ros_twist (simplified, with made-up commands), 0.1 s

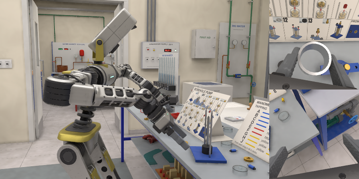R 453 -360 186, 72 0 -69, 0 -100 0, 110. L 421 335 149, 71 9 -69, 11 -99 -1, 56. Base. Camera 382 -1194 476, -12 98 -13, 99 13 1

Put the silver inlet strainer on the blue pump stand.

right_twist: {linear: {x: 0.000, y: 0.000, z: 0.000}, angular: {x: 0.00, y: 0.00, z: 0.00}}
right_gripper: {position: 0.110}
left_twist: {linear: {x: 0.049, y: -0.233, z: 0.067}, angular: {x: 0.00, y: 0.00, z: 0.00}}
left_gripper: {position: 0.047}
cmd_vel: {linear: {x: 0.000, y: 0.000}, angular: {z: 0.00}}
